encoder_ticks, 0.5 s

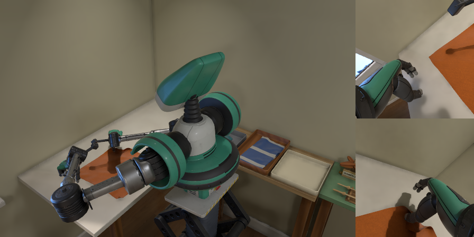R joints 55 6 -63 62 -15 -88 92, 642 -102 34, 28 -26 -92, 68 -62 38, 73, tips 15 2 124, 23 90 125, 6 91 125, -10 40 66, -22 39 59. L joints 70 64 -79 110 46 -58 56, 530 246 88, 0 0 -100, -100 0 0, 41, tips 15 -19 124, 23 -75 126, 6 -75 125, -10 -40 66, -21 -39 59. Torso joints 273. Base. Camera -531 836 1072, 52 -68 -51, -80 -60 0
2672,2115,1332,2754,1882,1046,3098,73,15,2,124,23,90,125,6,91,125,-10,40,66,-22,39,59,2844,2782,1152,3300,2567,1383,2684,41,15,-19,124,23,-75,126,6,-75,125,-10,-40,66,-21,-39,59,273,0,0,2048

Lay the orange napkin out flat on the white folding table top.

2663,2151,1336,2795,1876,1042,3090,73,15,3,124,23,90,125,6,91,125,-10,40,66,-21,39,58,2844,2782,1152,3299,2567,1383,2684,42,15,-18,124,23,-75,126,6,-75,125,-10,-40,66,-21,-39,59,273,0,0,2048
